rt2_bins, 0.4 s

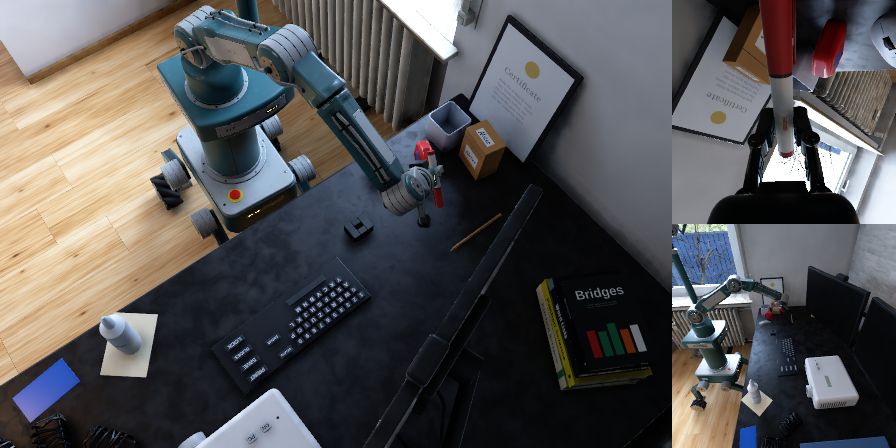R 584 281 186, -33 72 -61, -62 -65 -44, 15. Camera 1114 -317 1435, -38 24 -89, 54 84 0

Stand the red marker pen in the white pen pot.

0 106 150 140 156 158 103 255
